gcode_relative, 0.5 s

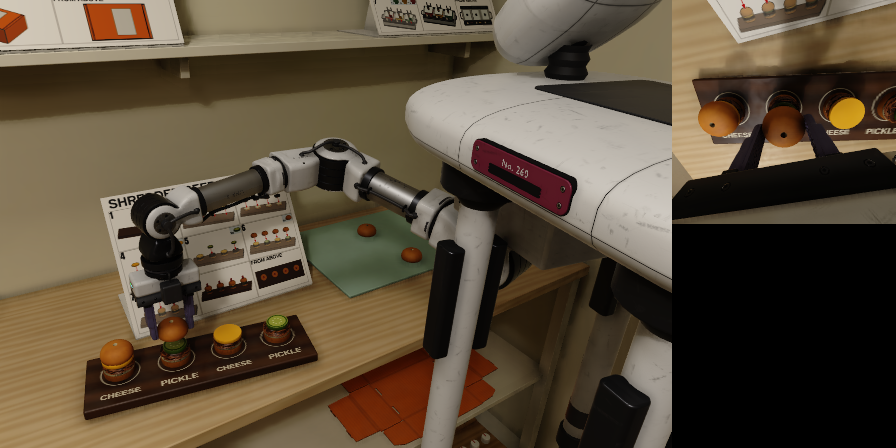R 446 533 98, -1 1 -100, 22 -98 -1, 55. Base. Camera -354 518 673, 84 -32 -43, -35 -94 2

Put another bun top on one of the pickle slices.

G91 G1 X-0.3 Y0.3 Z-19.3 A0.0 B0.0 C0.0 S51.1
